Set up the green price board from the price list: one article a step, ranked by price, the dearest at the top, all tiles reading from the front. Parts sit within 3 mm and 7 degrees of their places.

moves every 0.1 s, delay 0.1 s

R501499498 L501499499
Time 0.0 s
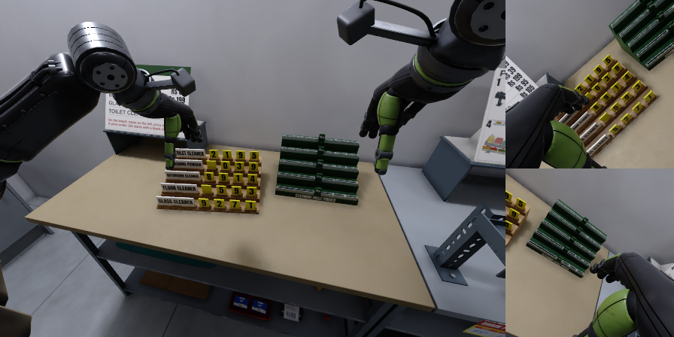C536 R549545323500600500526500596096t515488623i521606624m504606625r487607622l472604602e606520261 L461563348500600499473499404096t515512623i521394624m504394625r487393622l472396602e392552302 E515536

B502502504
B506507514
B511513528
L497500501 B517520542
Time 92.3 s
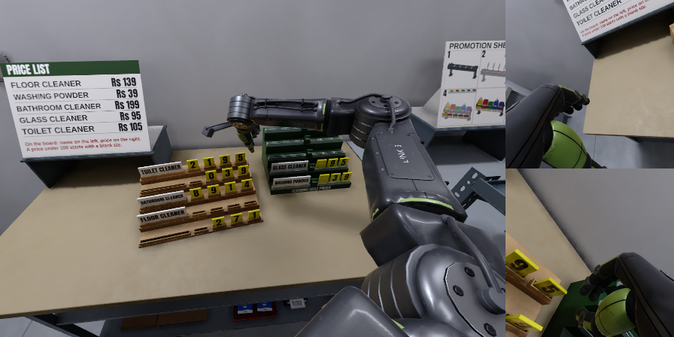C540 R495602398529595513477494597017t515531624i523563626m506563625r490540566l479540557e559549340 L381561274500600499558499419096t515512623i521394624m504394625r487393622l472396602e373551191 E464540

R484500500501499499500
R490501500
R496501500
Rl500499500
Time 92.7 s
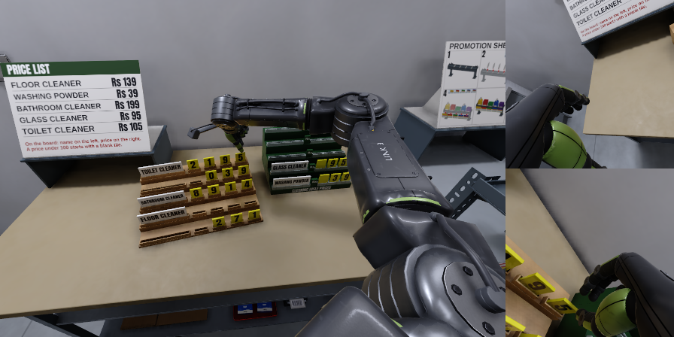C540 R488602398531594514475494597017t515531624i523563626m506563625r490540566l478540559e551549341 L381561274500600499558499419096t515512623i521394624m504394625r487393622l472396602e373551191 E464540

R501499499500500500500
hold
R501500499
R502505499
R503511498499500500500
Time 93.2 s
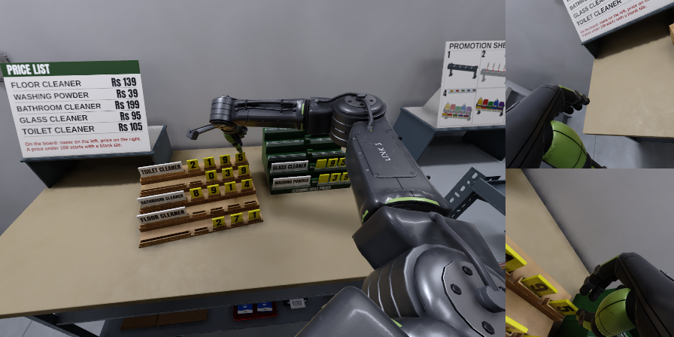C540 R487603398531594514475494597017t515531624i523563626m506563625r490540566l478539559e550550341 L381561274500600499558499419096t515512623i521394624m504394625r487393622l472396602e373551191 E464540

R503514498
R502514499
R501512499
R501508499t500505500i500494500m500495500
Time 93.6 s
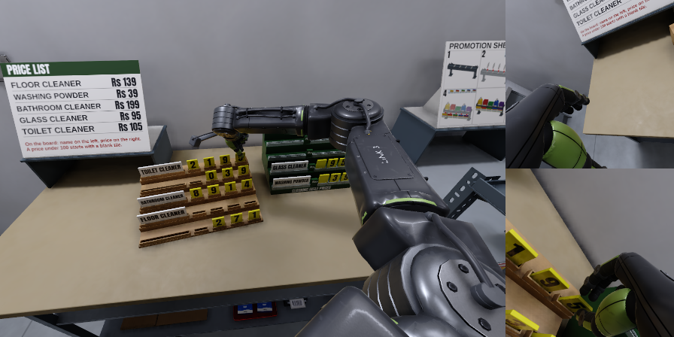C540 R488609398532594513475495597017t515531624i523563626m506563625r490540566l478539559e551552342 L381561274500600499558499419096t515512623i521394624m504394625r487393622l472396602e373551191 E464540

hold
Rt500505500i500494500m500495500
Rt500505500i500494500m500494500
Rt500505500i500494500m500495500
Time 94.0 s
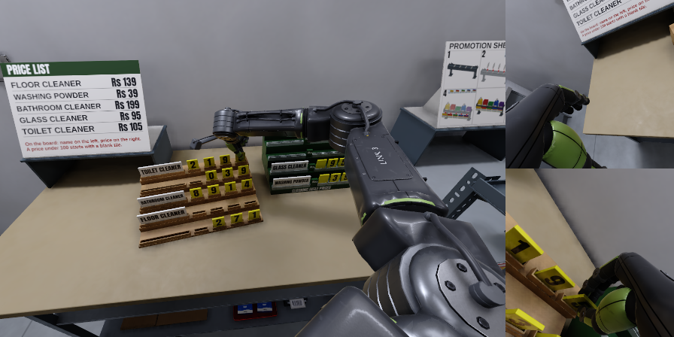C540 R488611398532594513475495597006t515536625i523557626m506557626r490540566l478539559e551553342 L381561274500600499558499419096t515512623i521394624m504394625r487393622l472396602e373551191 E464540

R500499499t500505500i500494500m500494500
Rt500503499i500498499m500499499
Rt501508497i499496498m500498498r500500498l501501499
R501498499t501512495i499496497m500497497r500500497l501501497
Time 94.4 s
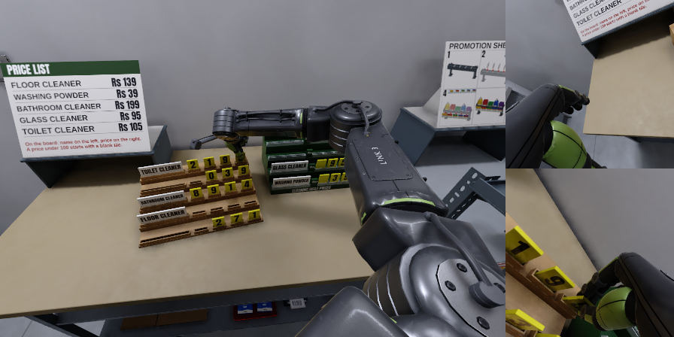C540 R488610398532594513475494597002t515537625i524553626m506554626r490540566l478539559e551553342 L381561274500600499558499419096t515512623i521394624m504394625r487393622l472396602e373551191 E464540

R501489499t501511496
R504480500t501511497i498493498m500494498r500500497l501500497
R520478503r500500497e516490497
R538481506500501500500l500500498e530492494
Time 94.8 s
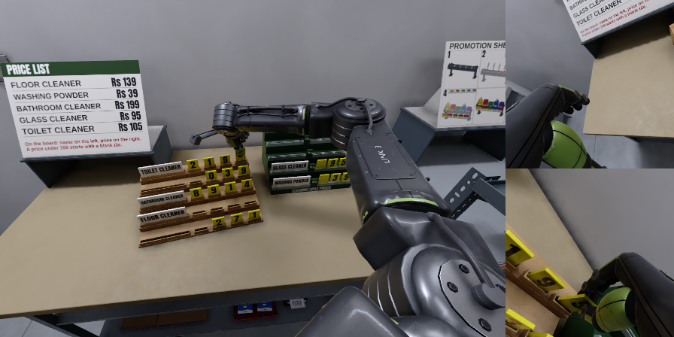C540 R489605398531594514475494597001t515538624i524554626m507554626r490540562l479540556e552552341 L381561274500600499558499419096t515512623i521394624m504394625r487393622l472396602e373551191 E464540

R554483509500502500500t501511496r500500497l500500498e541495490
R562483511500502500500e546499486
R567482513500503500500m499495497r500501497l500501498e546500483
R568483512500503500500e544501480
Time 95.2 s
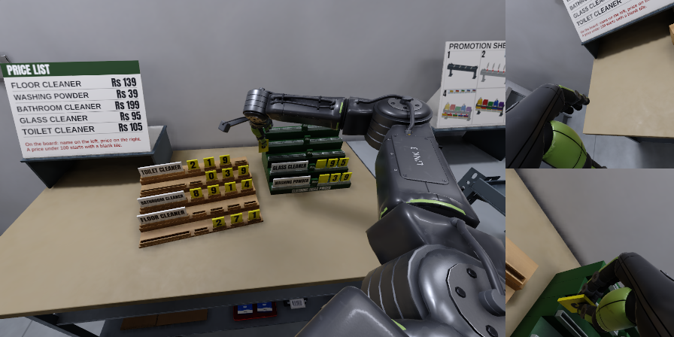C540 R512599402532594513477494597001t515538624i523553626m507554626r490540559l479540554e568550337 L381561274500600499558499419096t515512623i521394624m504394625r487393622l472396602e373551191 E464540

R568484512500503500500
R568489511500503500500r499501498l500501498
R568496510500503500500
R569504508500504500500
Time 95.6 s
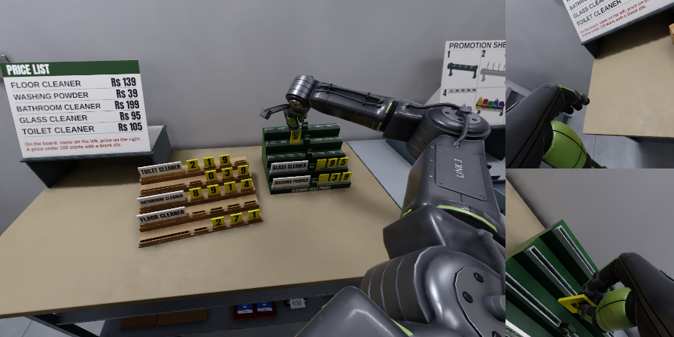C540 R541593408532594511482494598000t515538624i523553626m506554625r490541557l478541552e585551328 L381561274500600499558499419096t515512623i521394624m504394625r487393622l472396602e373551191 E464540

R563509505t502511497r500502499
R556510504501502499500
R550511503501502499500
R542510503
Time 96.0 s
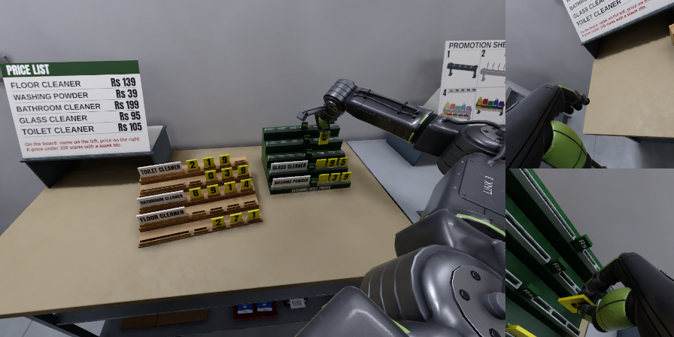C540 R564597410532594510485494599001t515538625i523553626m506554625r490543556l478541551e597555319 L380561274500600499558499419096t515512623i521394624m504394625r487393622l472396602e373551191 E464540

R533508502500501500500
R526507501500501500500
R517506500
R510504499
